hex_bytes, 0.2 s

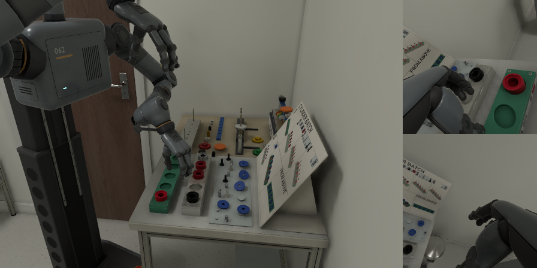R -119 156 731, 0 100 0, 89 0 -45, 96, tips 17 -13 122, 29 106 123, 6 107 125, -18 107 121. L -87 562 885, 0 100 0, -75 0 66, 55, tips 16 -11 124, 27 -83 125, 6 -83 125, -13 -40 66. Base. Camera 645, 0 43 90, 100 0 0

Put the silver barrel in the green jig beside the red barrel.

8008008008008008000008008008008008008008008008008008008005B588D8018008008006B9800800800800800800800800800800800800800800800
